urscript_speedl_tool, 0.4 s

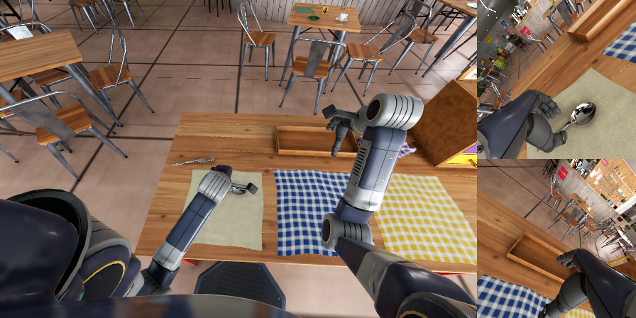R 310 439 393, 0 100 0, 20 0 98, 96, tips 15 -12 123, 21 106 124, 4 106 125, -13 107 122, -28 104 102. L -50 620 318, -7 100 0, -10 0 -100, 34, tips 15 -23 124, 21 -72 126, 4 -71 126, -13 -72 121, -27 -74 110. Base. Head 12 54. Camera 661, 0 81 58, 100 0 0

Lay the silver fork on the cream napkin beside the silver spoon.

speedl(in_tool([0.000, 0.000, 0.000, 0.00, 0.00, 0.00]), a=5) # right
rq_move(0) # right
set_thumb([0.000, 0.000, 0.000]) # right
set_index([0.000, 0.000, 0.000]) # right
set_middle([0.000, 0.000, 0.000]) # right
set_ring([0.000, 0.000, 0.000]) # right
set_little([0.000, 0.000, 0.000]) # right
speedl(in_tool([-0.013, 0.000, -0.059, 0.00, 0.00, 0.00]), a=5) # left
rq_move(166) # left
set_thumb([0.000, 0.000, 0.000]) # left
set_index([0.000, 0.000, 0.000]) # left
set_middle([0.000, 0.000, 0.000]) # left
set_ring([0.000, 0.000, 0.000]) # left
set_little([0.000, 0.000, 0.000]) # left
set_base([0.000, 0.000, 0.000])
set_head([0.00, 0.00])
